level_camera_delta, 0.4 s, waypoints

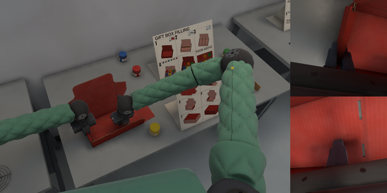R -102 1059 624, -22 97 10, 84 14 53, 0. L -262 1039 551, 0 100 0, 86 0 50, 9. Base. Camera 1076, 3 80 61, 100 -4 0

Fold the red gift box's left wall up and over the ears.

R501485499500500500500 L500502500500500500497 B500500500
